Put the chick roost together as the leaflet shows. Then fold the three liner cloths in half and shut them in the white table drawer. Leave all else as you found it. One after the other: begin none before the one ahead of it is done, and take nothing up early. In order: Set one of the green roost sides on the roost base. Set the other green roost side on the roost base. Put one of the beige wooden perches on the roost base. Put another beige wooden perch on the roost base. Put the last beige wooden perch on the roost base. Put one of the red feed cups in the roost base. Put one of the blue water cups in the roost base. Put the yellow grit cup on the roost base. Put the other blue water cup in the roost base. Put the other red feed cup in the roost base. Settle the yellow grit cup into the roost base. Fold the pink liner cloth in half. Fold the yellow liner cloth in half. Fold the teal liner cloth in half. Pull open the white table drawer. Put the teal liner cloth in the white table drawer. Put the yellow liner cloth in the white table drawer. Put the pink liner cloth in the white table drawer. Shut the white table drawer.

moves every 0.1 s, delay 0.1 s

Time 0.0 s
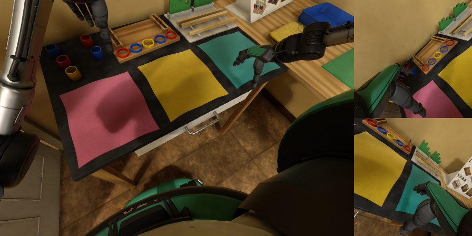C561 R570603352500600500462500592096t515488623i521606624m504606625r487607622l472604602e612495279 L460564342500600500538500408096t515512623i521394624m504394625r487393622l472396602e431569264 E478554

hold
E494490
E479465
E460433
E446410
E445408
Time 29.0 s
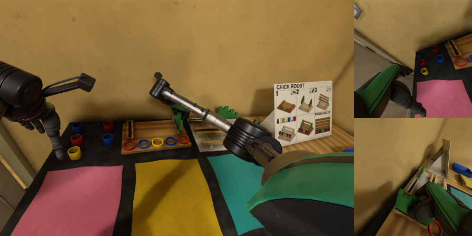C534 R513603407496593535595492532007t515533624i521555626m504555625r487553622l472555609e554566325 L433575321500600500561500421096t515512623i521394624m504394625r487393622l472396602e425579239 E462528

R500502499500499499500
R500502499
R500503500
R500503500
R500504500
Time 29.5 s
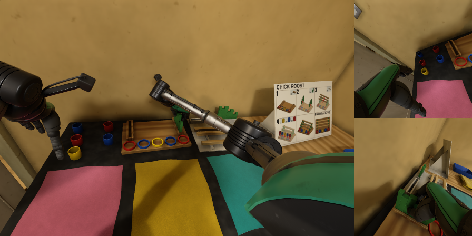C534 R513604407496594535594492533007t515533624i521555626m504555625r487553622l472555609e554567325 L433575321500600500561500421096t515512623i521394624m504394625r487393622l472396602e425579239 E462528

R500504500
R500504500
R500503500
R500503499
R500504499
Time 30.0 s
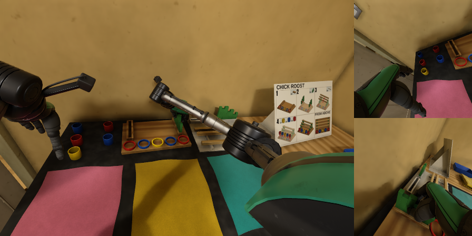C534 R513606407496594535594492533007t515533624i521555626m504555625r487553622l472555609e554568324 L433575321500600500561500421096t515512623i521394624m504394625r487393622l472396602e425579239 E462528

R500504500
R500504500
R500504500
R501504499
R501505499
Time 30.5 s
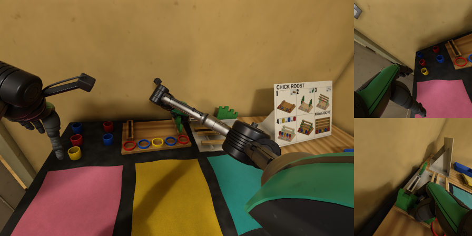C534 R513608407496594535594492533007t515533624i521555626m504555625r487553622l472555609e554568324 L433575321500600500561500421096t515512623i521394624m504394625r487393622l472396602e425579239 E462528

R500500500
hold
hold
hold
hold
hold
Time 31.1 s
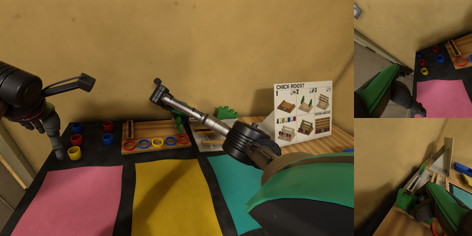C534 R513608407496594535594492533007t516533624i521555626m504555625r487553622l472555609e554569324 L433575321500600500561500421096t515512623i521394624m504394625r487393622l472396602e425579239 E462528

hold
hold
R500501500
R500502500
hold
R500503500
R500504500
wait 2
R500503500t501511497i499492497m500498499r500499500
R500502500t500502500i500499500m500499500r500499500
Rt500499500i500501500m500501500r500501500l500501500
Rt500499500i500501500m500502500r500502500l500502500
Rt500498500i500502500m500503500r500503500l500503500
Rt500498500i500502500m500503500r500503500l500503500
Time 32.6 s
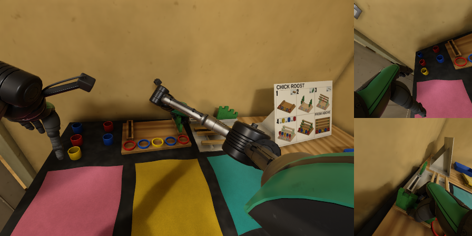C534 R513609407496594535594492533011t516531625i521557626m504556625r487555622l472556609e554569324 L433575321500600500561500421096t515512623i521394624m504394625r487393622l472396602e425579239 E462528

Rt500493499i500510499m500508500r500510500l500507500
Rt500493500i500512500m500510500r501508499l500512501
Rt499496500i500508499r501508499l500511501
Rr500506500l500507500
R500498500
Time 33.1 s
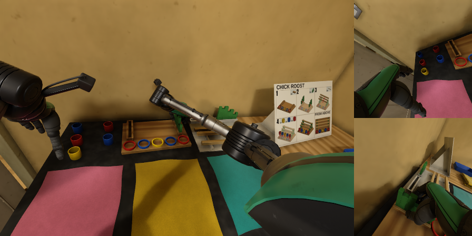C534 R513609407496594535594492533029t515524624i521568626m504567625r488565621l472569609e554569324 L433575321500600500561500421096t515512623i521394624m504394625r487393622l472396602e425579239 E462528

R500493500t500501500m500501500
R500487500r500501500
R500480500
R500474500
R500470500
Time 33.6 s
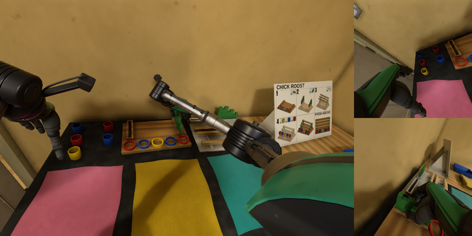C534 R513603407496594535594492533028t515525624i521568625m504569625r488569622l472570609e554567324 L433575321500600500561500421096t515512623i521394624m504394625r487393622l472396602e425579239 E462528

R500470499
R502475500500497500500
R507480501500493500500
R512488502499488500500
R516495503499485500500
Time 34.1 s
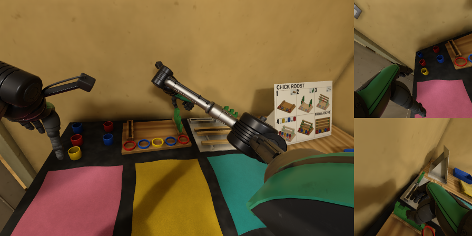C534 R515590407494594535592492539028t515525624i521568625m504569625r488569622l472570609e557563326 L433575321500600500561500421096t515512623i521394624m504394625r487393622l472396602e425579239 E462528

R518498503499483500500e535493494
R518498503499482500500
R517498503499482500500
R517499503499482500500
R517498503500482500500
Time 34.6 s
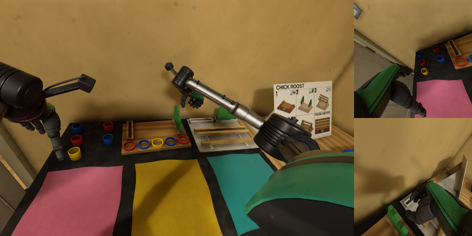C534 R523590409484594529576492565028t515525624i521568625m504569625r488569622l472570609e573561323 L433575321500600500561500421096t515512623i521394624m504394625r487393622l472396602e425579239 E462528

R518497502500482500500
R518497502499483500500
R518497502499483500500
R517498503499482500500
R516498503499482500500
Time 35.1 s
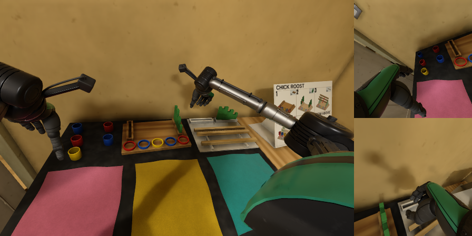C534 R532589410477595522551493585028t515525624i521568625m504569625r488569622l472570609e588554317 L433575321500600500561500421096t515512623i521394624m504394625r487393622l472396602e425579239 E462528

R516498503499482501500
R517498503500483501500
R517498503500483500500
R517498503499482500500
R517498503499482500500
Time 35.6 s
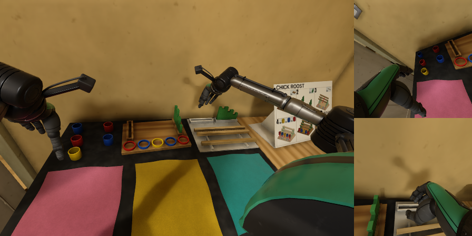C534 R540588411471595512522494597028t515525624i521568625m504569625r488569622l472570609e597547311 L433575321500600500561500421096t515512623i521394624m504394625r487393622l472396602e425579239 E462528

R517497503500483500500
R517497503500483500500
R517497503499483500500
R513499503499485500500
R509499502500489500500
